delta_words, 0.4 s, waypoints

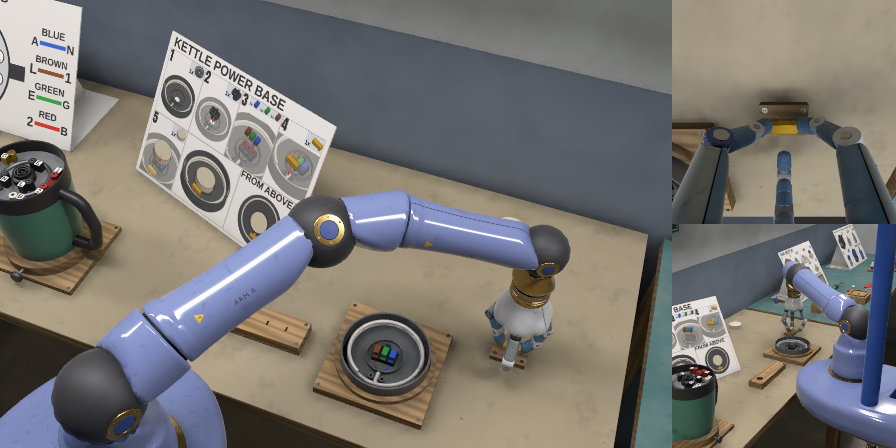R 302 1083 702, 0 100 0, 62 0 -78, 38, tips 0 -24 147, 22 12 147, -28 17 147. Base. Camera 1117, 1 74 67, 100 -1 0

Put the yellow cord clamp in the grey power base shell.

R left 22 up 45 near 6 close 15t500504498i496494498m500500500 B500500500
